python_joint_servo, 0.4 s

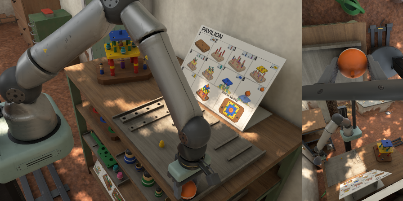R joints 26 49 -40 103 43 45 2, 335 -428 893, 0 1 -100, -100 0 0, 54. Torso joints 572. Base. Camera -2 -743 1533, 46 67 -59, 83 -56 0
arm.servo_j([0.459, 0.848, -0.695, 1.794, 0.749, 0.790, 0.027])
arm.gripper.move(0.054)
torso.move(0.572)
base.move(0.000, 0.000, 0.000)

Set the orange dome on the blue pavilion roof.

arm.servo_j([0.406, 0.763, -0.780, 1.777, 0.677, 0.897, 0.078])
arm.gripper.move(0.046)
